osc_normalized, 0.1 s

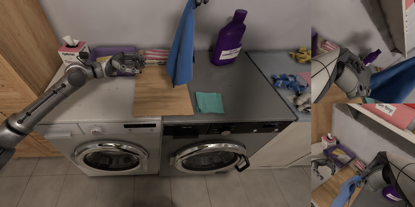R 619 -116 428, -6 19 -98, 96 29 0, 0, tips 17 44 135, 26 55 136, 6 53 135, -11 51 131. L 635 61 201, -19 -97 -12, -98 20 0, 45, tips 14 -20 134, 25 -81 135, 7 -81 135, -11 -82 131. Base. Head 0 49. Camera 133 0 548, 66 0 -75, 0 -100 0

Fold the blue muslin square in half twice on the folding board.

[0.000, 0.000, 0.000, 0.000, 0.000, 0.000, 1.00, 0.000, 0.000, 0.000, 0.000, 0.000, 0.000, 0.000, 0.000, 0.000, 0.000, 0.000, 0.000, 0.000, 0.000, 0.000, 0.000, 0.000, 0.000, 0.14, 0.000, 0.000, 0.000, 0.000, 0.000, 0.000, 0.000, 0.000, 0.000, 0.000, 0.000, 0.000, 0.000, 0.000, 0.000, 0.000, 0.000]
